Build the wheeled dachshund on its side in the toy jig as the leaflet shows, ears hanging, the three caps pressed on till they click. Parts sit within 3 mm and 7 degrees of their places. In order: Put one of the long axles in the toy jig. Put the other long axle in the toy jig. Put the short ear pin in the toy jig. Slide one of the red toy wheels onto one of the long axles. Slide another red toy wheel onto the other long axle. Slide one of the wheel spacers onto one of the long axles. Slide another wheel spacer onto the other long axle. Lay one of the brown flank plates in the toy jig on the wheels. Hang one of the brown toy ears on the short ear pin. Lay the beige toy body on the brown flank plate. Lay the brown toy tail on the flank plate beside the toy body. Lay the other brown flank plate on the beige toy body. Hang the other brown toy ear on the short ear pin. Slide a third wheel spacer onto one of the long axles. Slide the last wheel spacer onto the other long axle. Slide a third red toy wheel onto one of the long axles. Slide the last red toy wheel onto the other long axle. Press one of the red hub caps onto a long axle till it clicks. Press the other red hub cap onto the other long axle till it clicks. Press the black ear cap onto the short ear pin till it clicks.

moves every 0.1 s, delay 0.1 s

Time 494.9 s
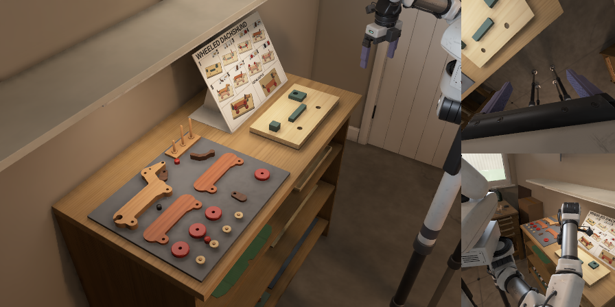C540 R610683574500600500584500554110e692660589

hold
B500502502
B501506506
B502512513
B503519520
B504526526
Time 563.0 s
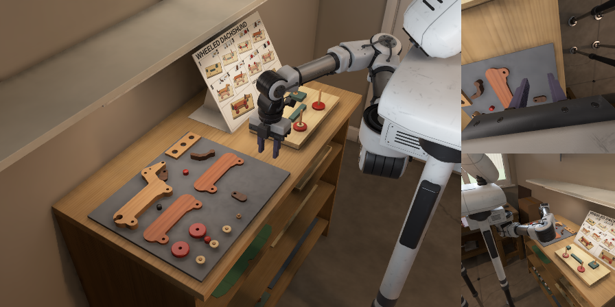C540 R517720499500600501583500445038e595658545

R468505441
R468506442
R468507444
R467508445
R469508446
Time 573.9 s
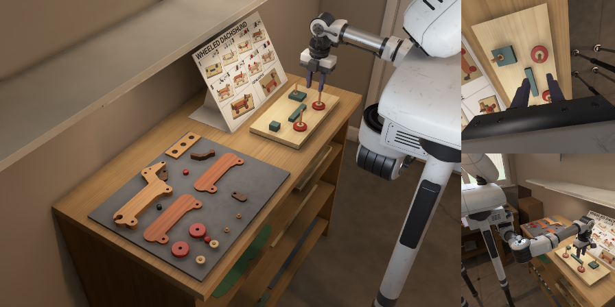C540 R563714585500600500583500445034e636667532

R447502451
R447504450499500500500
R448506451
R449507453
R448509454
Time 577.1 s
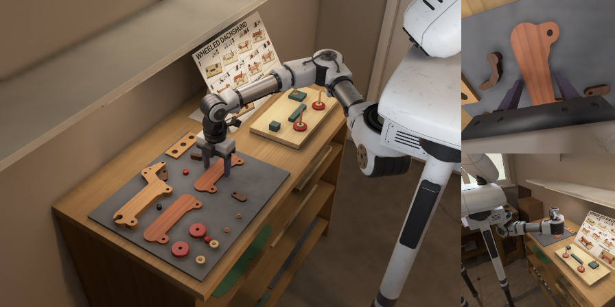C540 R481741510500600500583500445066e564672546

hold
hold
R500500500500500500475
hold
hold
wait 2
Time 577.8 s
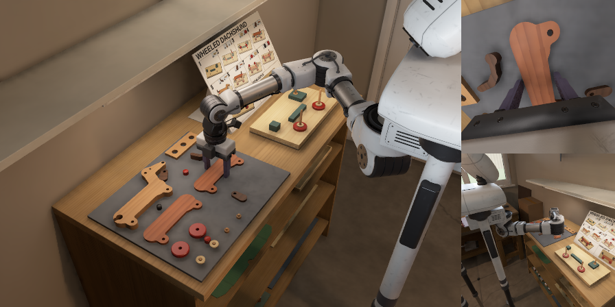C540 R481741510500600500583500445051e564672546

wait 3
R500498501
R500495501
R500489500
R501484501
R507477507e510491501
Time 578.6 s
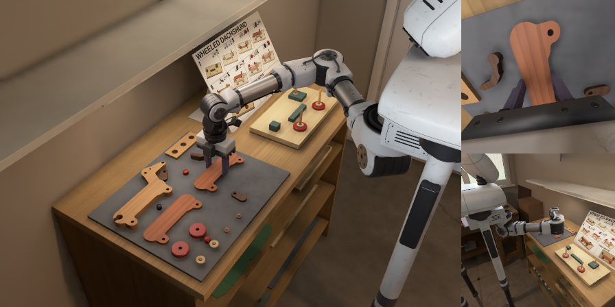C540 R481739510500600500583500445050e564671546

R516473516e522490503
R529473528e538490505
R539477536
R544481543
R545485546
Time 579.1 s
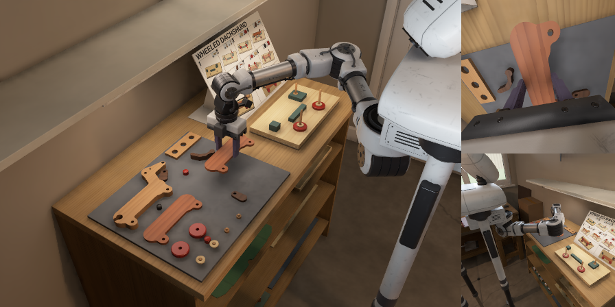C540 R494726522499600500583500445050e584665547

R545487549
R546489549
R547489548
R549489547
R549487547
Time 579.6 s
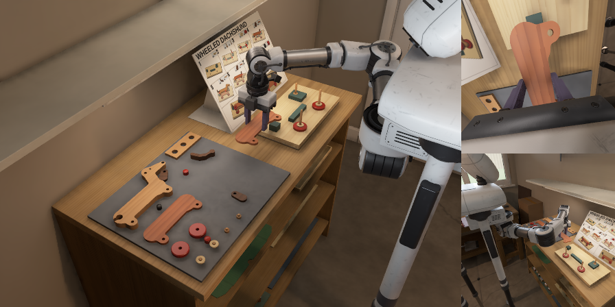C540 R515721544500600500583500445050e606665544

R548486547
R548486547
R547487547
R544488543
R540490538
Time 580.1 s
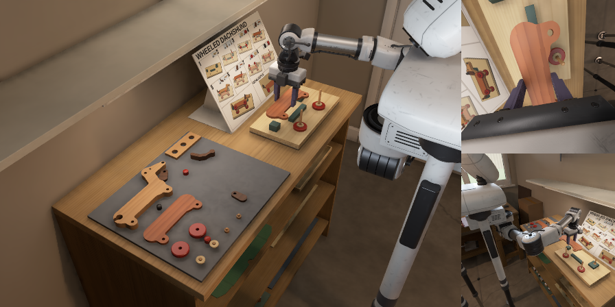C540 R540714567500600500583500445050e625664537

R532496531
R524502523
R512508513
R503510505
R498509500
